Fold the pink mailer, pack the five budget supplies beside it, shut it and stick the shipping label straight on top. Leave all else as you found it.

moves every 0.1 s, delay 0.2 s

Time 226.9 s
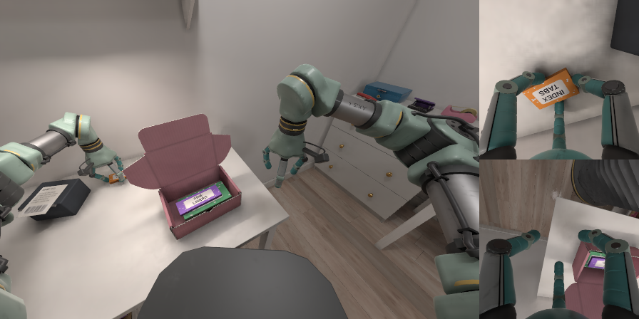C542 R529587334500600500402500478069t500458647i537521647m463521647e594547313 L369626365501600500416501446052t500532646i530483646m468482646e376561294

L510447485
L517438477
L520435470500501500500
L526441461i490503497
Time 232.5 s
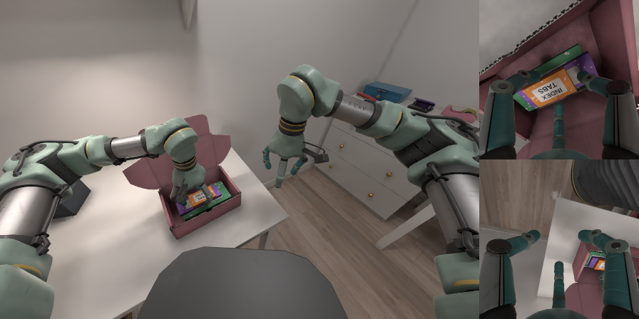C542 R529587334500600500402500478069t500458647i537521647m463521647e594547313 L462613331500600500415500447067t500541647i536479647m464479647e395561312

L500458497
L500467499
L500477499
L500487499
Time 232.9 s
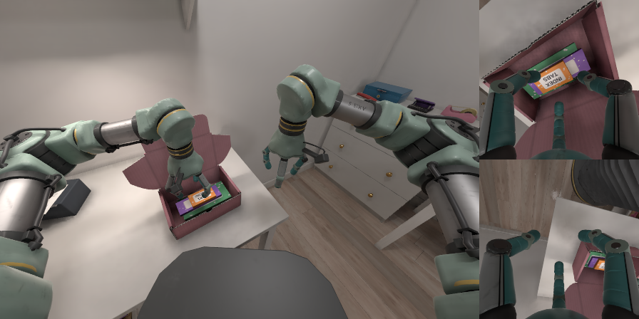C542 R529587334500600500402500478069t500458647i537521647m463521647e594547313 L462599330500600500415500447067t500541647i536479647m464479647e396552312

hold
hold
hold
hold
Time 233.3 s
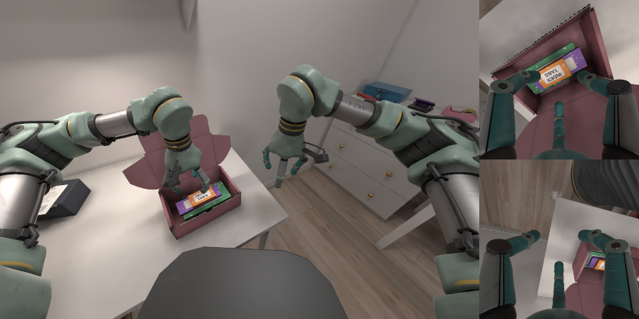C542 R529587334500600500402500478069t500458647i537521647m463521647e594547313 L462596330500600500415500447067t500541647i536479647m464479647e396550312

B499500507
B497499519
B495499533
B493498546
B491498558
B490497568
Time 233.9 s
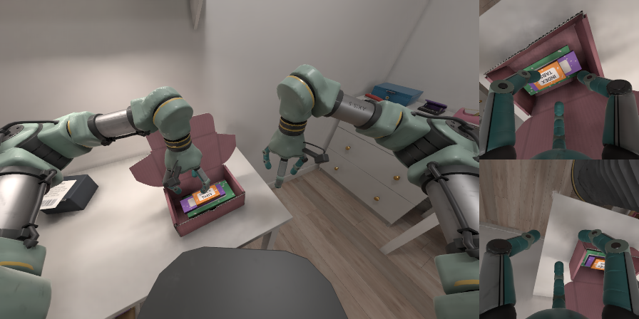C542 R529587334500600500402500478069t500458647i537521647m463521647e592547314 L462596330500600500415500447067t500541647i536479647m464479647e394550310

B489497575
B488497579
B488497580
B488497578
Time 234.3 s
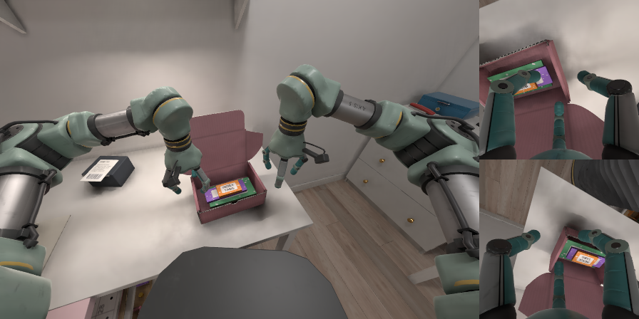C542 R529587334500600500402500478069t500458647i537521647m463521647e594547313 L462596330500600500415500447067t500541647i536479647m464479647e396550312

B489497574
B490498567
B492498557
B493498545
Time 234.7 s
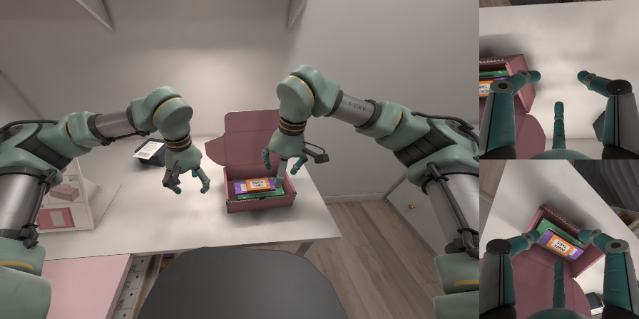C542 R529587334500600500402500478069t500458647i537521647m463521647e594547313 L462596330500600500415500447067t500541647i536479647m464479647e396550312

B495499532
B497500518
hold
hold
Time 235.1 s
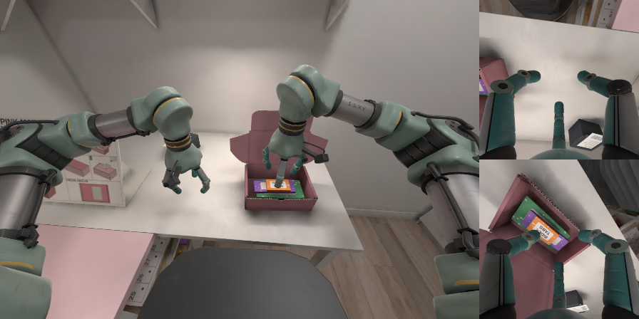C542 R529587334500600500402500478069t500458647i537521647m463521647e594547313 L463596330500600500415500447067t500541647i536479647m464479647e396550313

hold
hold
hold
hold
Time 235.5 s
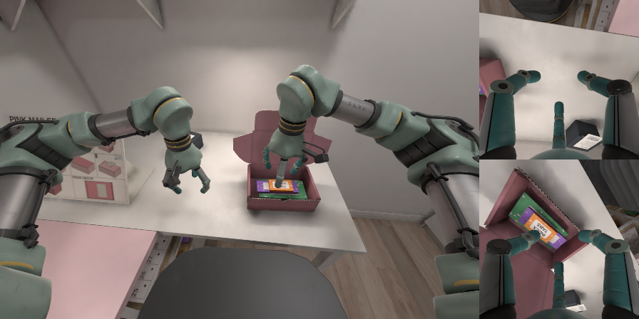C542 R529588334500600500402500478069t500458647i537521647m463521647e594547313 L462596330500600500415500447067t500541647i536479647m464479647e396550312

hold
hold
R509477503503495500500t500506500i496497500m505498500 L505494512501511497500t500497499i497502499m503502499
R517454508505491499500 L509490526503521493500t500493498i492505498m508505498
R523434511508487499500t500506500i496497500m505498500 L512485537504530490500t500497500i497502500m503502500
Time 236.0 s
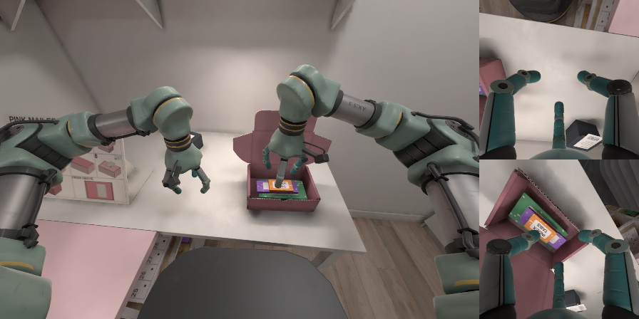C542 R529587334500600500402500478069t500458647i537521647m463521647e594547313 L462596330500600500415500447067t500541647i536479647m464479647e396550312

R522430512508486498500t500506500i495497500m505497500 L512484539504532489500t500501501i501499501m499499501
R520432518508487499500t500506500i495498500m504497500 L512484541504533489500
R517436526506488499500t500506500i495498500m504497500 L511485541504532489500
R514445538504491499500t500506500i495497500m505497500 L511487538504530490500t500501500
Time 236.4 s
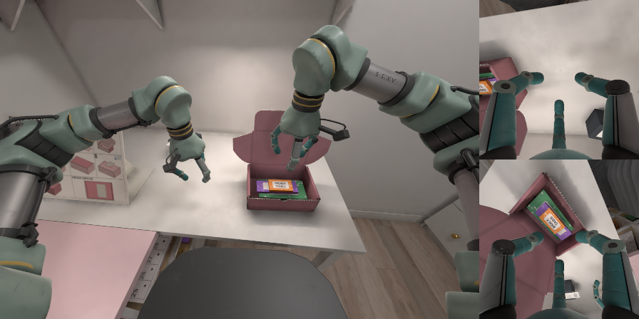C542 R535570338500600507406503467057t500465647i532518647m468519647e597533309 L466593340510600502404510472058t500538646i532482646m468482646e397549313

R510454548503493499500t500506500i495497500m505497500 L511489532504527491500
R506465556502496499500t500506500i495497500m505497500 L509491524504521493500
R504475558502497499500t500506500i495497500m505497500 L506494516503514495500
R502492549t500506500i495497500m505497500 L503496508
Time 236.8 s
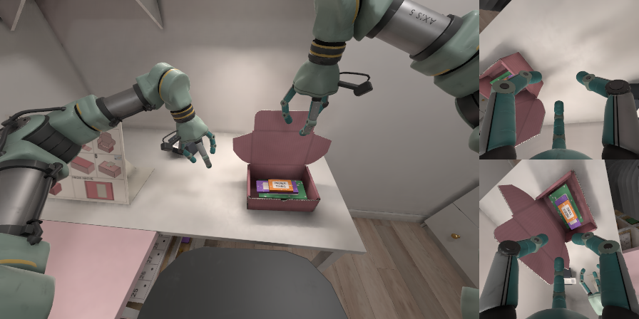C542 R541550352500599513411506455042t500473647i526515647m474515647e591515305 L470588355523597500403523511063t500540647i534480647m466480647e401547316

R501506536t500506500i495497500m505497500 L501497503501503499500
R501512522t500506500i495497500m505497500 L500498500
R501510512t500506500i495497500m505497500
R501505505t500506500i495497500m505497500
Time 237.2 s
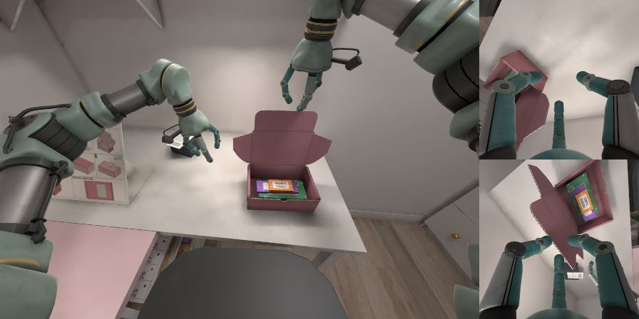C542 R541546366500599513412506454030t500480647i521512647m479512647e583513308 L472587358526597499405526520063t500540647i534480647m466480647e403546316

Rt500506500i495497500m505497500
Rt500506500i495497500m505497500
R500499499t500506500i495497500m505497500
Rt500506500i495497500m505497500
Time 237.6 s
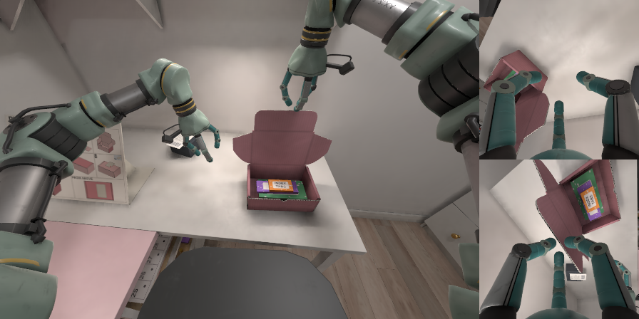C542 R541549370500599514412507454016t500487647i515509647m484509647e581515309 L471587358526597499406525521063t500540647i534480647m466480647e402546316

Rt500506499i495497499m505497499
Ri495497499m505497499
Ri495497500m505497500
Ri495497500m505497500
